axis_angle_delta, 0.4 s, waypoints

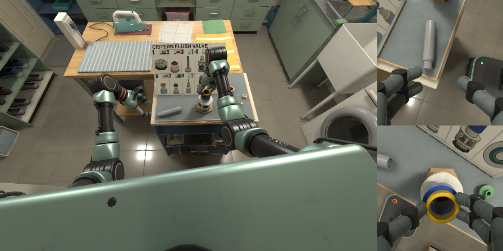R 600 -178 1029, 8 4 -100, 47 -88 0, 34, tips 0 -24 144, 12 27 146, -12 27 146. L 538 137 1035, 8 -46 -88, -99 -17 0, 46, tips 0 32 146, 12 -32 147, -12 -31 147. Base. Camera 115 -9 1659, 43 -7 -90, -15 -99 0

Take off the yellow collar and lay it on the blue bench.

right position: 0.0 0.1 2.0; rotation: 0.92 0.38 -0.05 0.1; gripper: 1.9; thumb: 0.0 3.1 -1.4; index: 0.0 -2.7 -1.0; middle: 0.0 -2.8 -1.0
left position: 0.0 0.0 0.0; gripper: 4.6; thumb: 0.0 -0.1 -0.1; index: 0.0 0.0 0.0; middle: 0.0 0.0 0.0
base: 0.0 0.0 0.0
